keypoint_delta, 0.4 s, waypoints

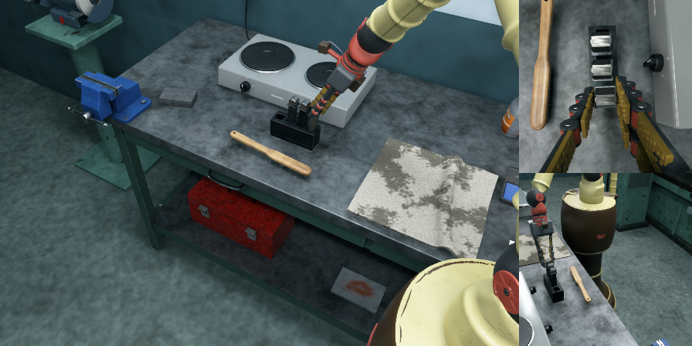R 155 719 923, -37 91 21, 51 0 86, 27. Camera 850, 0 72 69, 100 0 0

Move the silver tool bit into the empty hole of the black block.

R489420496517503510500503480
